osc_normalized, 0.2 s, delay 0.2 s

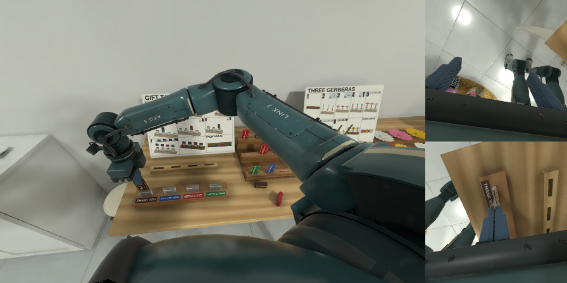R 446 52 128, -2 1 -100, 92 -39 -2, 0. L 352 378 213, 0 0 -100, 0 -100 0, 110. Base. Head -28 42. Camera 103 -39 535, 65 -35 -67, -47 -88 0

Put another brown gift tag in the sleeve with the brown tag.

[-0.001, 0.000, -0.055, 0.000, 0.000, 0.000, 1.00, 0.000, 0.000, 0.000, 0.000, 0.000, 0.000, -1.00, 0.000, 0.000, 0.000, 0.000, 0.000]
